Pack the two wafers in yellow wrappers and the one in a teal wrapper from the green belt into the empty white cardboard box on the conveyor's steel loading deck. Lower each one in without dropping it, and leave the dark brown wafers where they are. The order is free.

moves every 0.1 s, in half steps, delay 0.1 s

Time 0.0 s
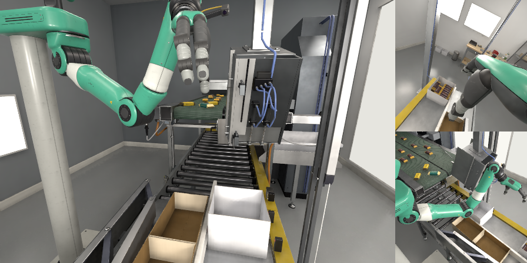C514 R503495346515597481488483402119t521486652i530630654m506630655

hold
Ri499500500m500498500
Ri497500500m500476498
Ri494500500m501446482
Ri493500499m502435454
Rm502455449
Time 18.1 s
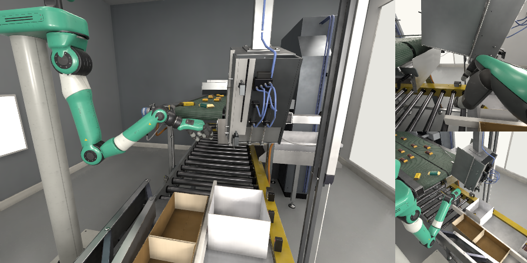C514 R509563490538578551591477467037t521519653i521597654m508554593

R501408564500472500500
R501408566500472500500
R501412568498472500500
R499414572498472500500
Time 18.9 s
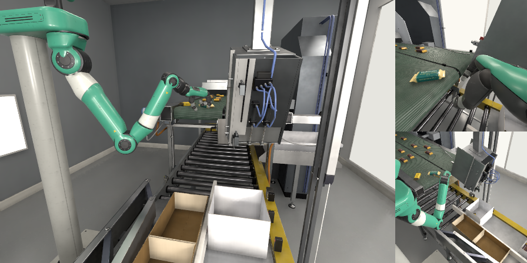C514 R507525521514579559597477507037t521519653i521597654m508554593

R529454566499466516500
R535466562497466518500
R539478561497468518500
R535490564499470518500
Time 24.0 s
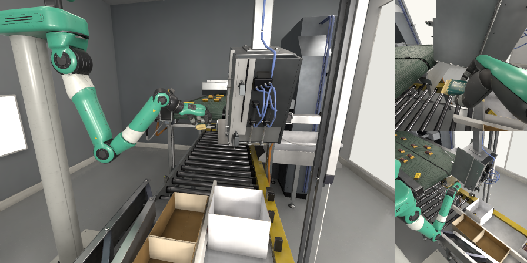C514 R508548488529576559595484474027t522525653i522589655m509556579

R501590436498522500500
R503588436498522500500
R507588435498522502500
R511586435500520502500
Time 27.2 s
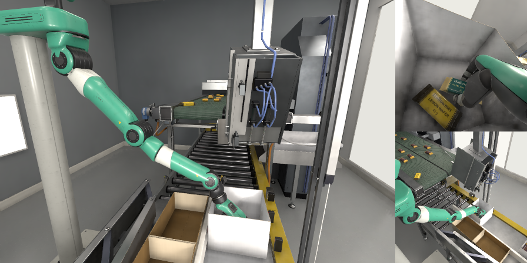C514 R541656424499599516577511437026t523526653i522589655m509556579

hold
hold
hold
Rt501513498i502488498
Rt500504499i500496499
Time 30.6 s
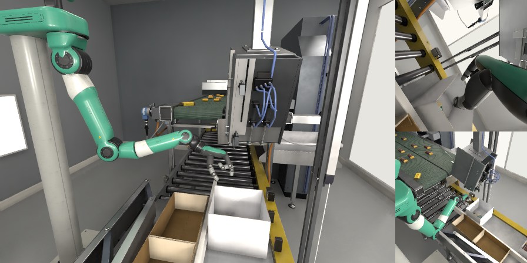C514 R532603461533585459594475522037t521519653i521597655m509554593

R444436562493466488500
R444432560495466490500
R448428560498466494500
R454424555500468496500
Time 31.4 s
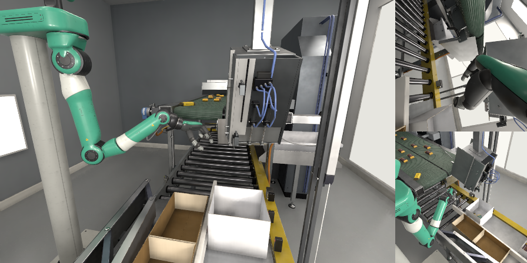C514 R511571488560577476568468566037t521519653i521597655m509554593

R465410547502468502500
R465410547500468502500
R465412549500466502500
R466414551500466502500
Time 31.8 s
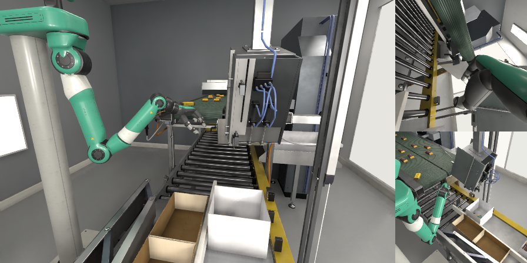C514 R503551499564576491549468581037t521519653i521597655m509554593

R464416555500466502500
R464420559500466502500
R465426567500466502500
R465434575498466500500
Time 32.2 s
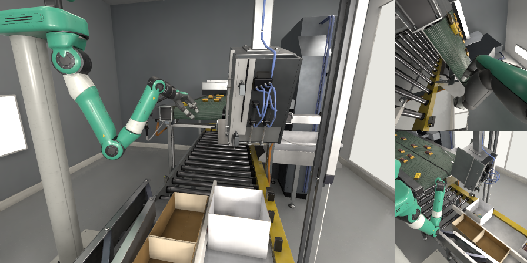C514 R494533511564576507527469591037t521519653i521597655m509554593

R468444583498466498500
R470454590498464498500
R471464596496464498500
R471472598492464497500
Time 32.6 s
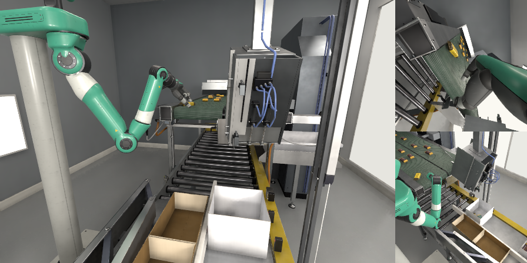C514 R487520530562575521503471596037t521519653i521597655m509554593

R473476598490466499500
R475480596488466499500
R474482590484466499500
R476484584482468501500
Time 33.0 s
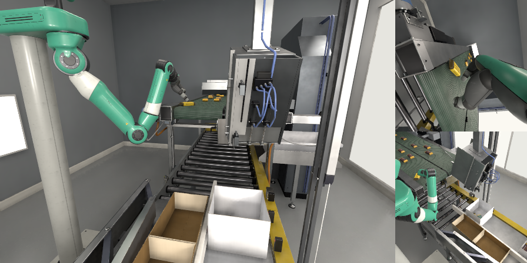C514 R480515551557576530477479595037t521519653i521597655m509554593

R478490584480470501500
R482496586478470500500
R494508581482476499500
R507520570488484499500
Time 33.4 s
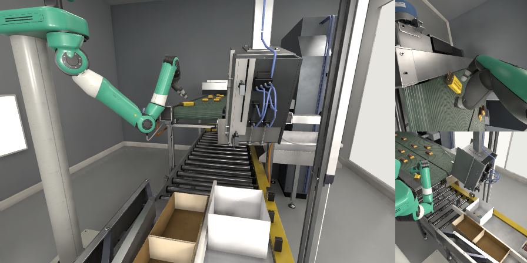C514 R475513570550581530455494589037t521519653i521597655m509554593

R509518545494492498500
hold
hold
hold
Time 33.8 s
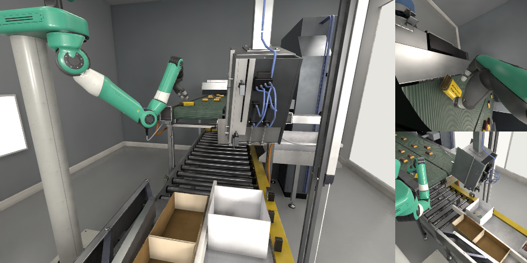C514 R476517581548583528449501586037t521519653i521597655m509554593

R515510513t500499500i500501500
R526522526500498500500t500496500i500504500
R522536521
R511544507
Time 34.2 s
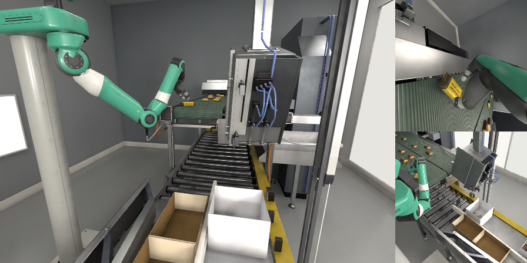C514 R479519583548583529448500586039t521518653i521599655m509554593

R504542502
R502532500
R500516498
R500506500
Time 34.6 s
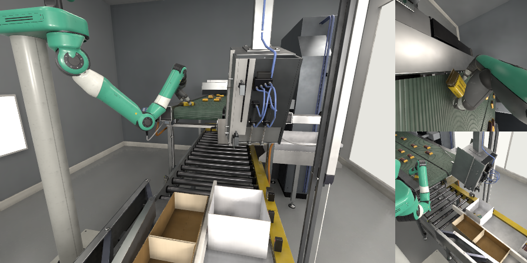C514 R481528584548583529448500585042t521515653i521601655m509554593

R500502500
hold
Rt500504500i500497500
Rt500509500i501491500
Rt500513500i501488500
Rt501511500i502488500
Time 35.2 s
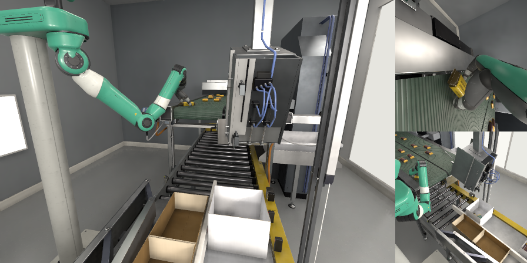C514 R481528584548583529448500585038t521518653i521599655m509554593

Rt501500500i501497500
Rt501505499i501492499m500500497
Rt501512498i502486498m500499496
Rt501515497i502484497m500500496
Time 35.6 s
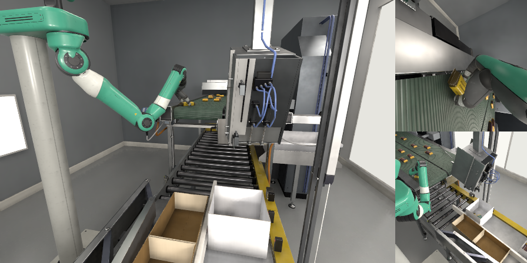C514 R481528584548583529448500585028t521525653i522593655m509554592

Rt501517497i502482496m500500496
Ri502481496m500500496
Rm500500496
Rm500500496
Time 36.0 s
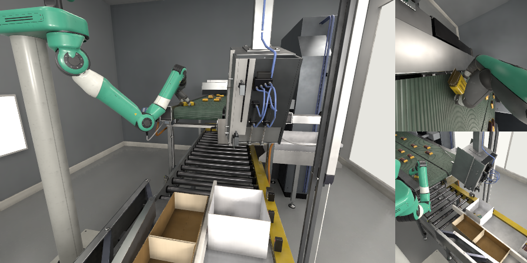C514 R481528584548583529448500585026t521527653i522591654m509554586

hold
R502498498m500500496
R501480490500502500500
R504458478502504500500
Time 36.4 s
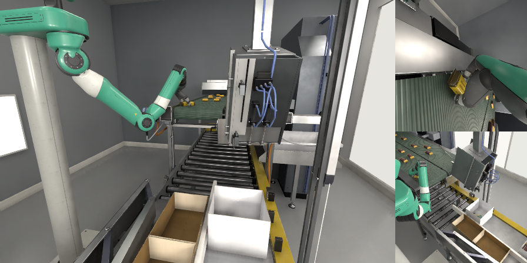C514 R481528584548583529448500585026t521526653i522591654m509554582

R506452449504510500500m500501498
R512458421506516502500
R513472405508520501500
R515486399510522501500
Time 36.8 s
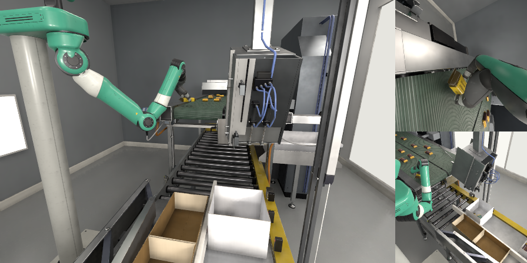C514 R482519573550582528455497589026t521526653i522591654m509555579

R514496395508522499500
R516498395508522499500
R516500395508522499500
R516506395506522500500
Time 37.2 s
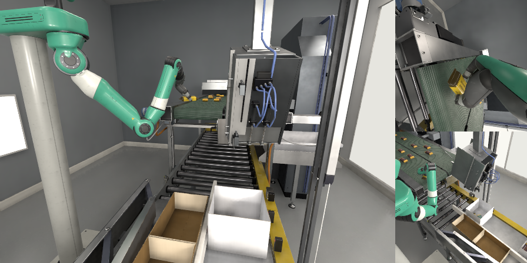C514 R486517551555580526470490595026t521526653i522591654m509555579

R519516398506524500500
R521526400506524500500
R521540406504524500500
R522554414502526500500
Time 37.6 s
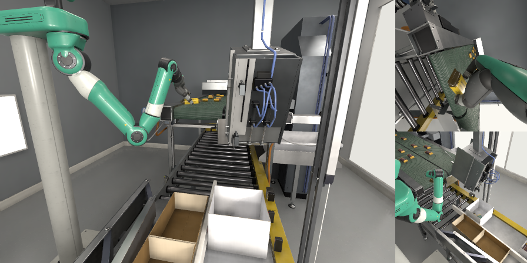C514 R490520528559578521486484598026t521526653i522591654m509555579

R522566422500526500500
R523572428498524500500
R525576432498522500500
R527578436498522500500
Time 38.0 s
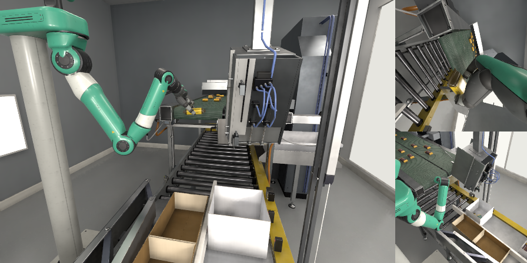C514 R495534510562578510505483598026t521526653i522591654m509555579

R528582440498524500500
R528582440498524500500
R530582440498522500500
R532580442498522500500
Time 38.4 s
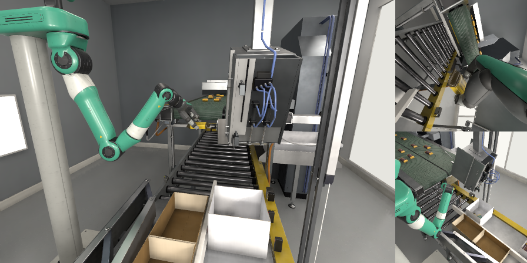C514 R501551495562579499522484596026t521526653i522591654m509555579

R534580441498524500500
R534580441498524500500
R536578441498524500500
R538578441498524500500
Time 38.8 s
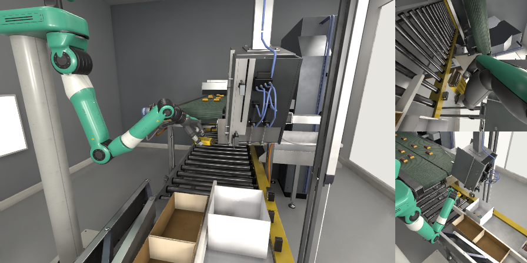C514 R509569481560579488538485591026t521526653i522591654m509555579

R540576441498522502500
R542576439498522502500
R546574439498524504500
R546570441500524506500
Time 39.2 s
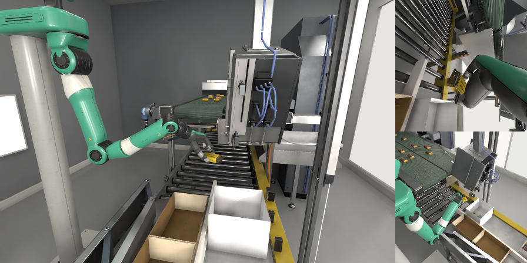C514 R517586468555580478553486583026t521526653i522591654m509555579

R544562443500522506500
R538552449500518506500
R524528470500510504500
R510508493500504500500
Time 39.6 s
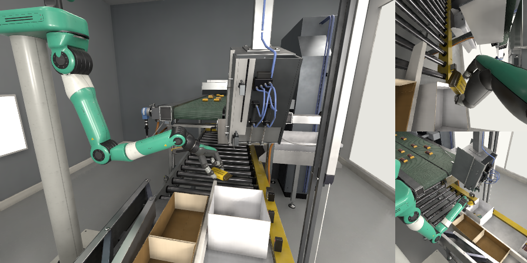C514 R526601454546583470567489574026t521526653i522591654m509555579

R502498502
hold
hold
hold
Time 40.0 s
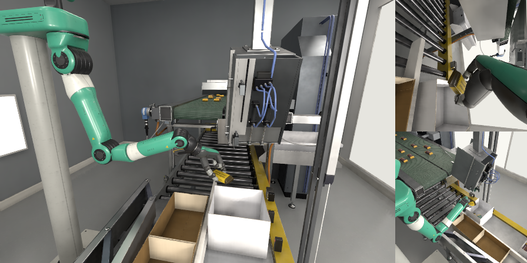C514 R527602453546584470568489572026t521526653i522591654m509555579

R515520483502508500500
R531538464504516502500
R544548449506520506500
R552550440509522507500
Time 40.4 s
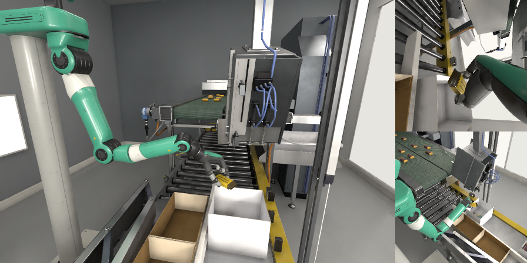C514 R532607448542585468574488567026t521526653i522591654m509555579

R550558438509522513500
R540568443511520519500
R525576454510518523500
R512582467508516526500
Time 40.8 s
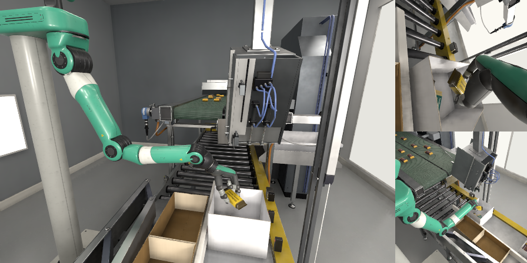C514 R541622435526591469584494553026t521526653i522591654m509555579

R499578482506516524500
R491572493504514522500
R488566503503510518500
R490558505501508512500
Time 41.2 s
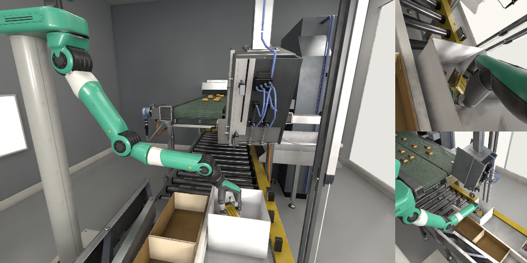C514 R539639432506596471590507544026t521526653i522591654m509555579

R492550505499506508500
R494542504500504504500
R496530502500502502500
R498522502
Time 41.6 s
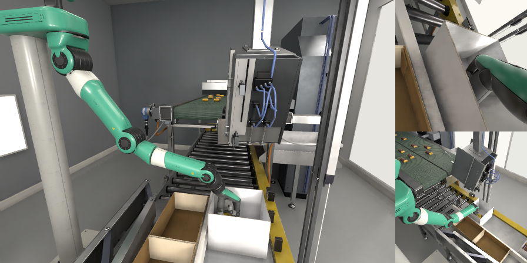C514 R538650433499596471591512540026t521526653i522591654m509555579

R500512500t502517497i502483497m500501500
hold
R500500500
hold
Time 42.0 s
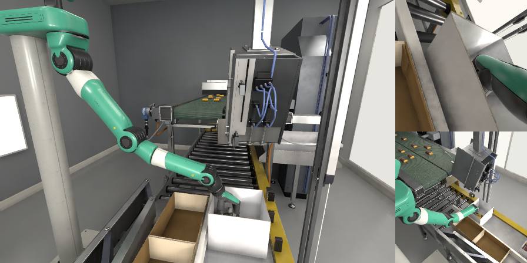C514 R537652433499596471591513540026t521527653i522590654m509556578

Rt501513498i501488498
Rt500504499i500496499
Rt500499500i500501500
Rt500499500i500501500
Rt500498500i500501500
Rt500498500i500502500
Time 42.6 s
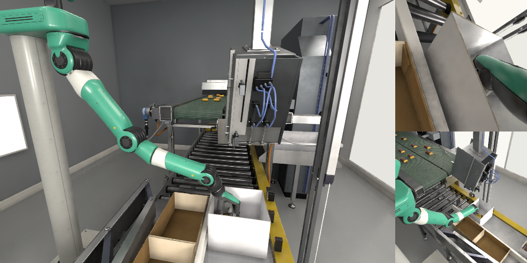C514 R537652433499596471591513540028t521525653i522592654m509556578

Rt500494500i500505500m500499502
Rt501490500i500510500m500499507
Ri500507500m500500507
Rt500496500m500500507
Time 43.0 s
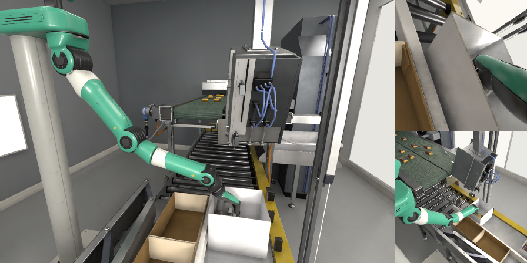C514 R537652433499596471591513540037t521519653i522598655m509555581

Rm500500507
Rm500499506
R500494500
R502472498500498498500
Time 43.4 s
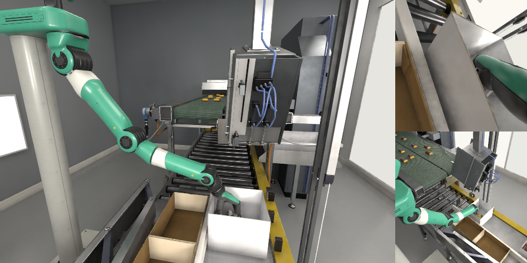C514 R537652433499596471591513540043t521515653i522601654m509555591

R506446496500498494500m500500501
R512422493497494484500
R516410493494490476500
R510410497492490471500
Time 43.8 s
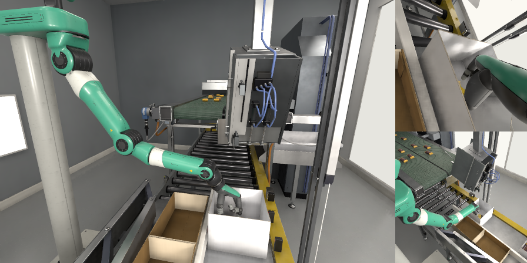C514 R539641432506595470590507542043t521515653i522601654m509554593

R500416504490492467500
R483420513489494465500
R469420518489496465500
R453426517495502464500
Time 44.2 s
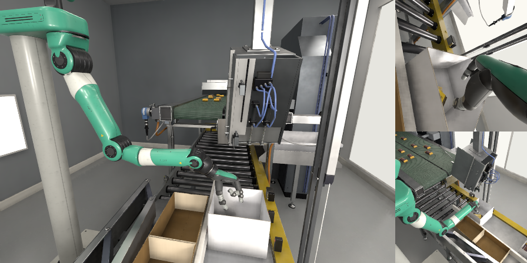C514 R540622433531589465587489548043t521515653i522601654m509554593

R439432512506506466500
R432440501518506471500
R435448491524506478500
R451458485527504486500
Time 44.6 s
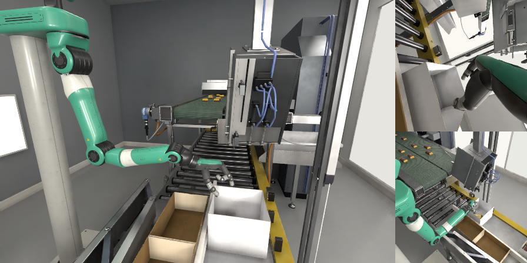C514 R528606435551580467583466545043t521515653i522601654m509554593

R467464484526502492500
R483478489516502497500
hold
hold
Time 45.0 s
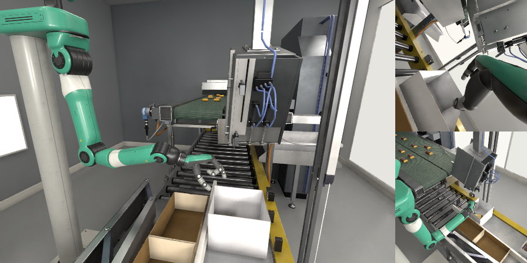C514 R520598433556580480581453536043t521515653i522601654m509554593

hold
hold
hold
hold
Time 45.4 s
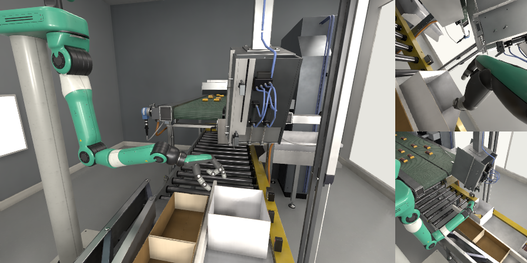C514 R520598433556581480581453536043t521515653i522601654m509554593

hold
hold
hold
hold
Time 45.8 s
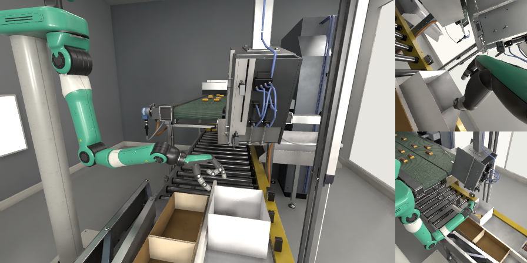C514 R520598433556581480581453536043t521515653i522601654m509554593

done
